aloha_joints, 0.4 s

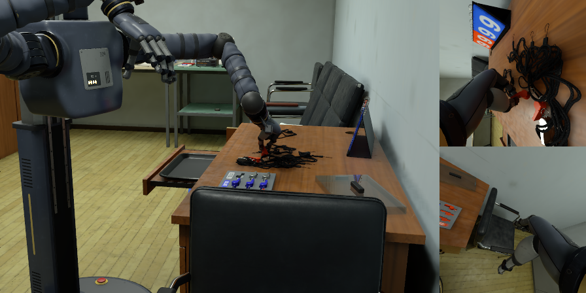R joints 113 63 -83 123 -98 90 -120, 471 -236 1116, 0 0 -100, 100 0 0, 96, tips 15 -12 123, 21 106 124, 4 106 125, -13 107 122, -28 104 102. L joints 94 53 -125 98 56 -94 97, 472 441 808, -42 31 -85, -59 -81 0, 0, tips 15 -37 124, 16 -55 125, 7 -44 64, -10 -41 57, -22 -41 52. Torso joints 641. Base. Camera 1122 -1148 1234, -45 86 -24, 89 46 1
[1.647, 0.919, -2.185, 1.715, 0.981, -1.643, 1.687, 0.00, 0.015, -0.037, 0.124, 0.016, -0.055, 0.125, 0.007, -0.044, 0.064, -0.010, -0.041, 0.057, -0.022, -0.041, 0.052, 1.980, 1.092, -1.441, 2.141, -1.706, 1.562, -2.099, 1.00, 0.015, -0.012, 0.123, 0.021, 0.106, 0.124, 0.004, 0.106, 0.125, -0.013, 0.107, 0.122, -0.028, 0.104, 0.102, 0.641, 0.000, 0.000, 0.000]

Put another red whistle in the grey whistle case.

[1.653, 0.902, -2.217, 1.706, 0.999, -1.749, 1.613, 0.00, 0.016, -0.044, 0.122, 0.017, -0.048, 0.123, 0.007, -0.045, 0.063, -0.011, -0.042, 0.056, -0.022, -0.042, 0.051, 1.980, 1.092, -1.440, 2.141, -1.705, 1.562, -2.099, 1.00, 0.015, -0.012, 0.123, 0.021, 0.106, 0.124, 0.004, 0.106, 0.125, -0.013, 0.107, 0.122, -0.028, 0.104, 0.102, 0.641, 0.000, 0.000, 0.000]
